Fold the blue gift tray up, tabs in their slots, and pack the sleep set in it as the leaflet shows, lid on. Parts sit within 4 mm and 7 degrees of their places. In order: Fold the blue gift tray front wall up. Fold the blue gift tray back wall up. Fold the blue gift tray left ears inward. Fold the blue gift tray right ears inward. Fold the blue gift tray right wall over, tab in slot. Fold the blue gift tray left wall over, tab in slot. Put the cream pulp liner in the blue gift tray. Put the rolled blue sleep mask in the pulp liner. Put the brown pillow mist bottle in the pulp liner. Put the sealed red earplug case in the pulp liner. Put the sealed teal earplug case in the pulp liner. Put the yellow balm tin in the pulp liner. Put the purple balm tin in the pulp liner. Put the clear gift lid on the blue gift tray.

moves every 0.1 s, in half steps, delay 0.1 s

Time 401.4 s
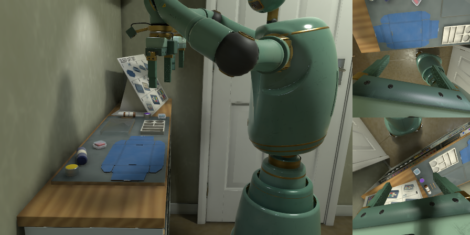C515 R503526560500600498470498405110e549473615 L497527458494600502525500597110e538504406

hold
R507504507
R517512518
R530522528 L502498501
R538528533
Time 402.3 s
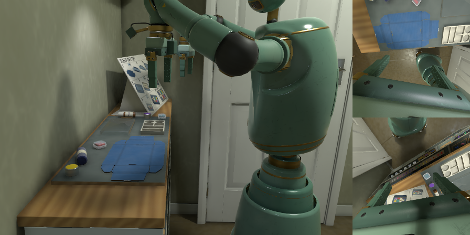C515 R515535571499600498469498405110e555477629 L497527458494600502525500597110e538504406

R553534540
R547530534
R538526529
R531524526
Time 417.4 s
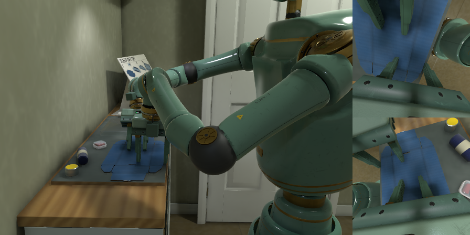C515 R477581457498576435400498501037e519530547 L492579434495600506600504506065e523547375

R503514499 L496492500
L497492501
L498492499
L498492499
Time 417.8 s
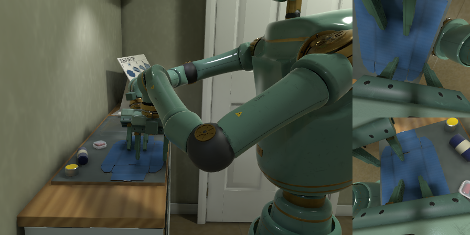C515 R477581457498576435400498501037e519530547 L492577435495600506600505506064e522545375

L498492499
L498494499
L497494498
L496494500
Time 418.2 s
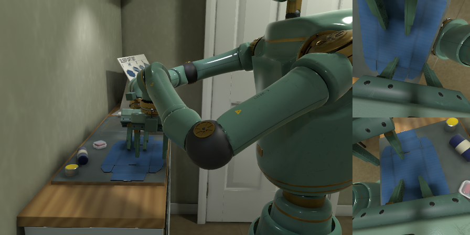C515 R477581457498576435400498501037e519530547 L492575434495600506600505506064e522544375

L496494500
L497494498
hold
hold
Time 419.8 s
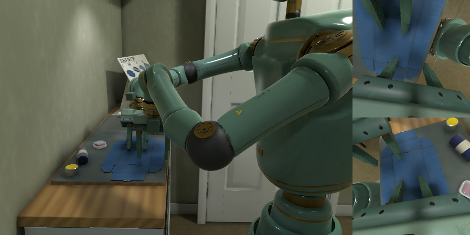C515 R477581457498576435400498501037e519530547 L493576434495600507600504506064e522544374

L500514500e507516507
hold
hold
hold
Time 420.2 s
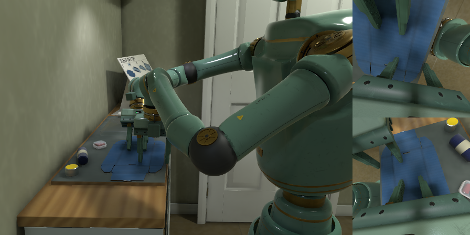C515 R477581457498576435400498501037e519530547 L494579435496600507600504506064e524547375

L500502500
hold
L499502502
L497502501
L498502499
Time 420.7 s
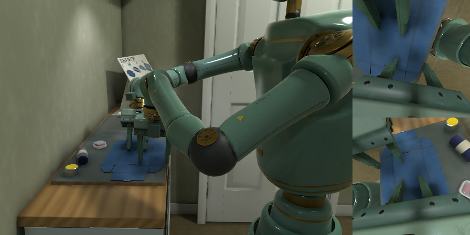C515 R477581457498576435400498501037e519530547 L493579435495600507600504506064e524547375

hold
L500504500
hold
L500502500
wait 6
L498502499
L496502500
hold
L496502500
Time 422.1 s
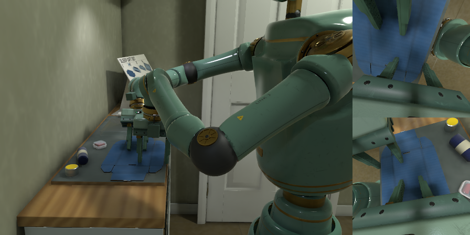C515 R477581457498576435400498501037e519530547 L493579435495600507600504506064e524547375

L494500498
hold
L496500500
hold
L494502501
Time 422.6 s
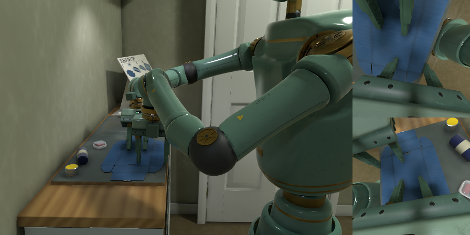C515 R477581457498576435400498501037e519530547 L492579435496600507600504506064e524547375

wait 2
L496500500
L496498500
L496496500
L496494500
L496492500
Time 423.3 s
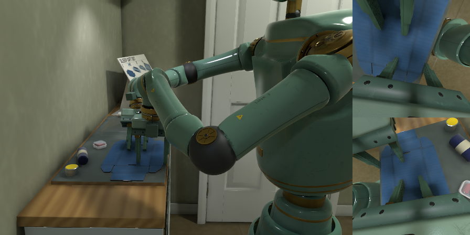C515 R477581457498576435400498501037e519530547 L492579435496600507600504506065e523547375

hold
L497496501
L497496501
hold
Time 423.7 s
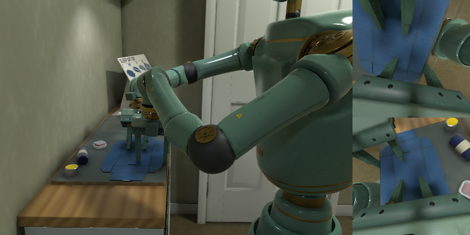C515 R477581457498576435400498501037e519530547 L492578435496600507600504506065e523546375

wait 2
L496498500
L494496501
L494494501
L494492501
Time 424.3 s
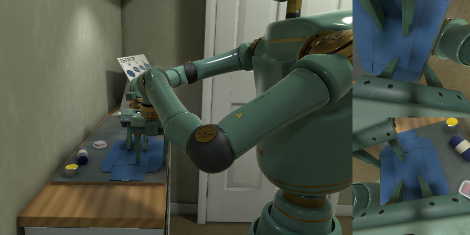C515 R477581457498576435400498501037e519530547 L492578434496600507600504506065e523546375

L493490500
L497492501
L497492501
L496490500
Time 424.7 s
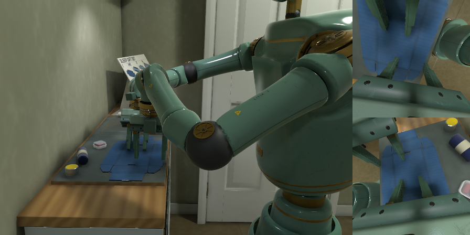C515 R477581457498576435400498501037e519530547 L491576435496600507600504506064e522544375

L496490500
L496490500
L494492501
L494494501
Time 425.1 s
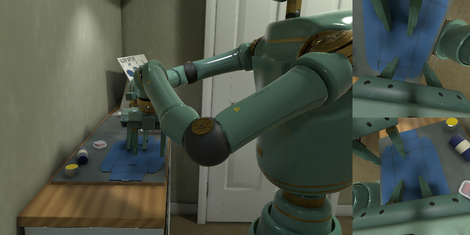C515 R477581457498576435400498501037e519530547 L490574435495600507600504506064e521543375

L493494500
hold
hold
hold
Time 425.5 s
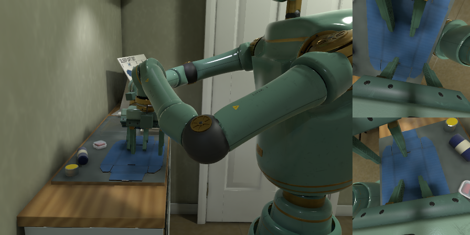C515 R477581457498576435400498501037e519530547 L489573435496600507600504506064e520541376

R503518499
R503522499
R503526499
R503528499
R503530499503500499500
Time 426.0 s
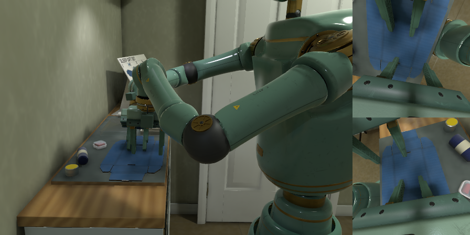C515 R477581457498576435400498501037e519530547 L489573435495600507600504506064e520541376

hold
hold
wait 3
L505506503498502499500
L512512507498504499500
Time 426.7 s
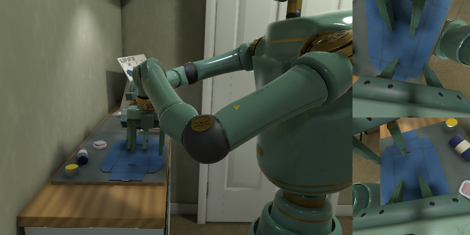C515 R477581457498575434400498501037e519531547 L489573435495600507600504506064e520542376

L512518510
L511520509
L507518504
L500514500e510518504
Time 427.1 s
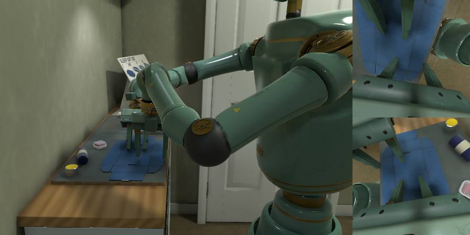C515 R477581457498575434400498501037e519531547 L492576437496600506600504504064e521544377

L498510499
hold
hold
hold
hold
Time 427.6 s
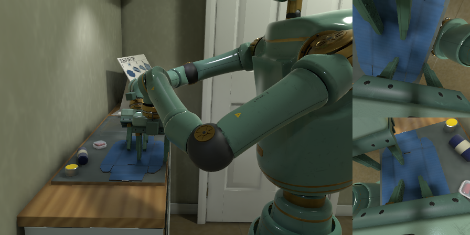C515 R477581457498575434400498501037e519531547 L492578437496600506600504504064e522546377

hold
L496500500
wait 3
L498502499
L498504499
hold
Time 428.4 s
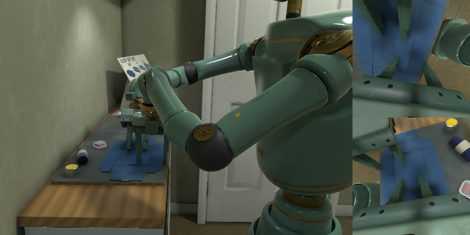C515 R477581457498575434400498501037e519531547 L492578437496600506600504504064e522546377

L497504501
hold
L498504499
L498504499
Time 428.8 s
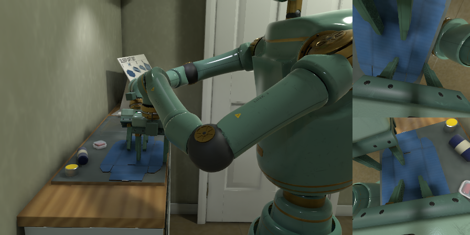C515 R477581457498575434400498501037e519531547 L492579437496600506600504504064e523547377

hold
L497504501
hold
hold
L497504501
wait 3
L496504500
L493504500
hold
R503532499
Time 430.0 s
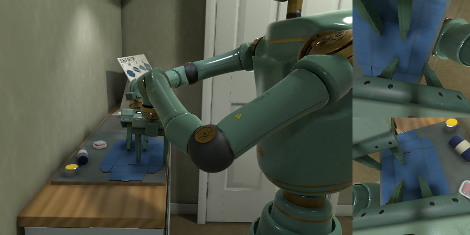C515 R477581457498575434400498501037e519531547 L492579437496600506600504504064e523547378

hold
L493504500
hold
L491504499
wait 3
L493502500
L491500499
L491498499
hold
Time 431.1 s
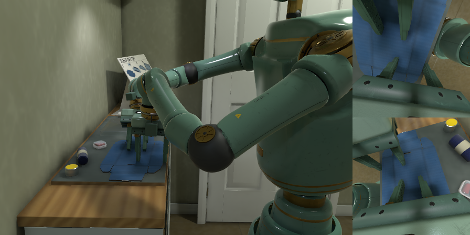C515 R477581457498575434400498501037e519531547 L492579437496600506600503504065e523547378

L493496500
L491494499
L491494499
L491496499
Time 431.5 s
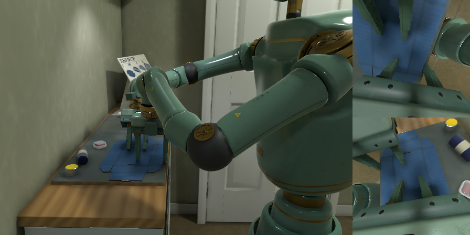C515 R477581457498575434400498501037e519531547 L492578437497600506600503504065e522546378

L491496499
L490496501
hold
hold
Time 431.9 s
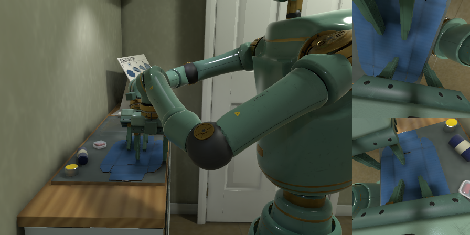C515 R477581457498575434400498501037e519531547 L492578437497600506600503504065e522546378

hold
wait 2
L491496499
L491494499
L490494501
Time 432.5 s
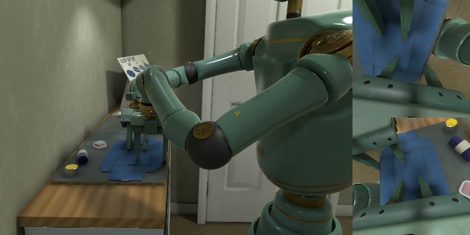C515 R477581457498575434400498501037e519531547 L492578437497600506600503504065e522545378

L490494501
L490492501
L490492501
L489492498
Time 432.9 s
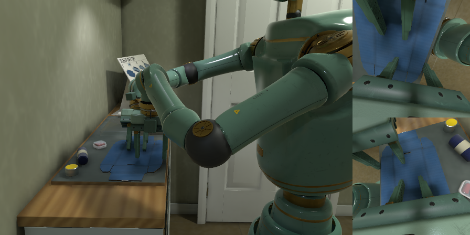C515 R477581457498575434400498501037e519531547 L491576437496600506600503504064e521544378

L494494498
L493496500
L493496500
L493496500
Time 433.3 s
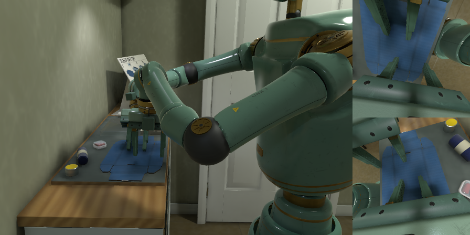C515 R477581457498575434400498501037e519531548 L490575437496600506600504504064e521543378

L493500500
L493502500
L493502500
L493502500
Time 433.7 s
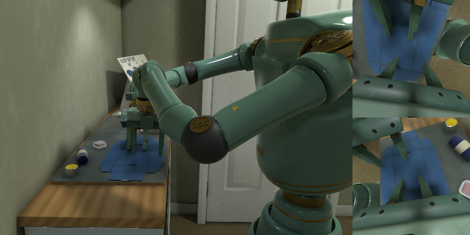C515 R477581457498575434400498501037e519531548 L489574437496600506600504504064e520543378

hold
hold
hold
L497502501502502501524
L497502501502502501540
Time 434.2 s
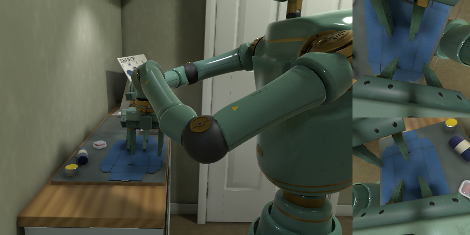C515 R477581457498575434400498501037e519531548 L488574437496600506600504504064e520543378

L497504498500500500525
L495504497
L494508498
L496510500
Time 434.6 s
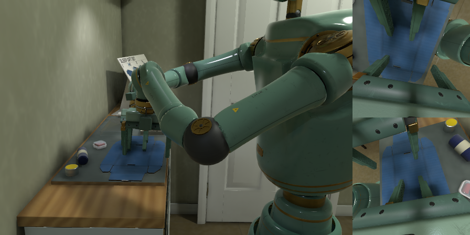C515 R477581457498575434400498501037e519531548 L488575437495600507600504504110e521543378

L497512501
L497512501
L497510501
L498506499
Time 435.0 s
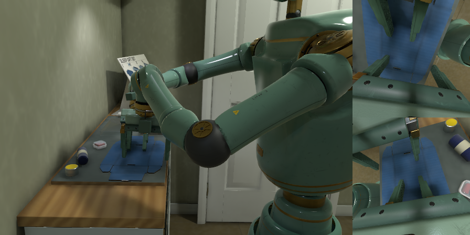C515 R477581457498575434400498501037e519531548 L488577437495600507600504504110e521545379

hold
hold
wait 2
L496504500
L496506500
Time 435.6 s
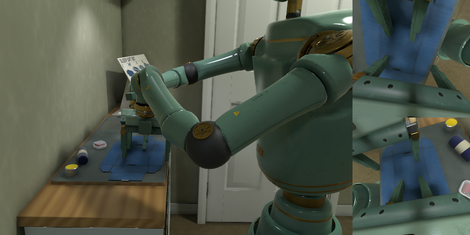C515 R477581457498575434400498501037e519531548 L488578437495600507600504504110e522546379

L498506499
hold
L497504501
L497506501
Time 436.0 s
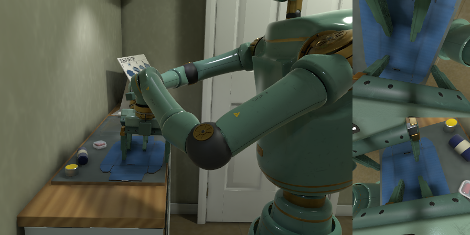C515 R477581457498575434400498501037e519531548 L487579436495600507600505504110e522546379

hold
L498506499
hold
hold
L498504499
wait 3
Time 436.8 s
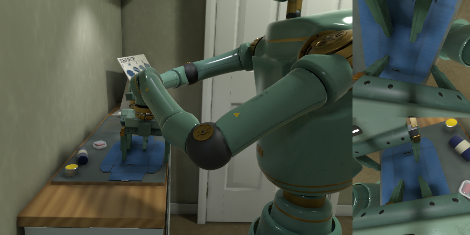C515 R477581457498575434400498501037e519531547 L487579437496600507600504504110e522546379

hold
L503502499
L507502500
L510500499
L512500500
L511500502
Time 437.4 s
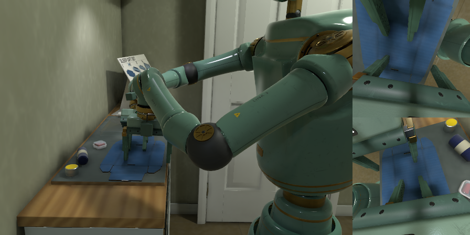C515 R477581457498575434400498501037e519531548 L489579436495600507600504504110e522546378

L509502501
hold
hold
hold
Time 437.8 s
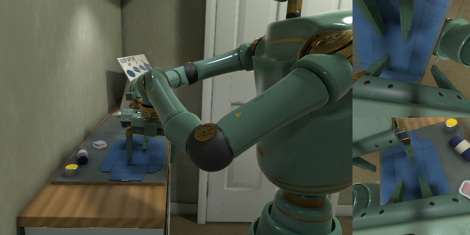C515 R477581457498575434400498501037e519531547 L491579437495600507600504504110e522546377

R503528499
R503520499
R503516499
R503514499 L500500500
R504512500
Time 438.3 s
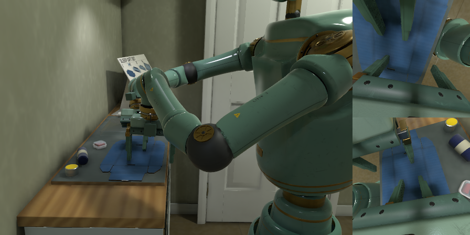C515 R477581457498576435400499501037e519530547 L491579437495600507600504504110e522546377

R506510499
R507510500
hold
R510510499
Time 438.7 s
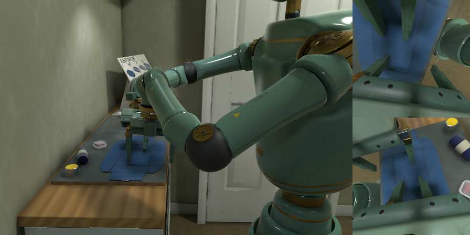C515 R477581457498576435400498501036e519530548 L491579437495600507600504504110e522546377

R513510499
R513510499
R513510499
R513510499
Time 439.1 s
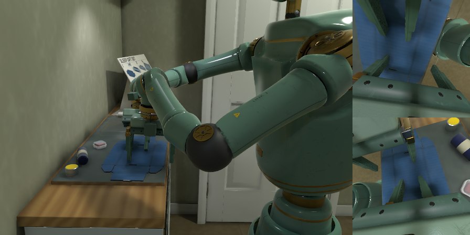C515 R479581457498576435400498501036e519530548 L491579437495600507600504504110e522546377

R513510499
R511510497
R511510497
R510508499
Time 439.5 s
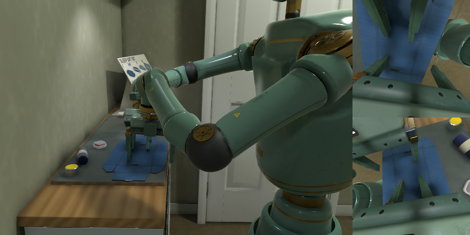C515 R480581457498576435400498501036e519530549 L491579437495600507600504504110e522546377

hold
R507510500
hold
hold
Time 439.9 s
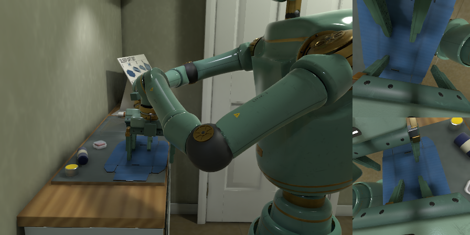C515 R481581457498576435400498501036e520530549 L491579437495600507600504504110e522546377

hold
R506514499
R506518499
R506524499
R506526499
R506528499
